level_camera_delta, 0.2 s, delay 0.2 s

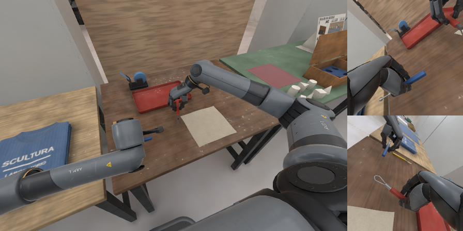R 20 474 491, 0 100 0, -100 0 -6, 9, tips 17 33 123, 25 59 124, 6 58 125, -14 43 56. L -151 490 313, 0 100 0, 43 0 -90, 9, tips 17 -31 124, 24 -57 126, 6 -58 124, -13 -42 56. Base. Head -20 47. Camera 564, 0 73 68, 100 0 0

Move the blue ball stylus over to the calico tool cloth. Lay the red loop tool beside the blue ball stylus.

R511472489500534500491t501511497i500494498m500494498r500500500 L497476505500493500491t501488496i499508497m500505498r500500500
